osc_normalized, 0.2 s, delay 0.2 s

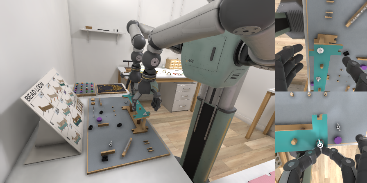R 369 -260 131, -1 -8 -100, -7 -99 9, 0, tips 0 -8 144, 23 78 145, 0 7 146, -23 82 144. L 417 -15 156, -7 -11 -99, 99 -13 -6, 84, tips 0 56 145, 23 -47 147, 0 -47 147, -23 -47 147. Camera 720 465 456, -43 -82 -37, -90 43 9

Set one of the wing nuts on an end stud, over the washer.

[0.000, 0.000, 0.000, 0.000, 0.000, 0.000, 0.99, 0.000, 0.000, 0.000, 0.000, 0.000, 0.000, 0.000, 0.000, 0.000, 0.000, 0.000, 0.000, -0.013, -0.140, -0.055, 0.053, -0.001, 0.006, -0.07, 0.000, -0.004, -0.003, 0.000, 0.008, 0.000, 0.000, 0.007, 0.000, 0.000, 0.008, 0.000]
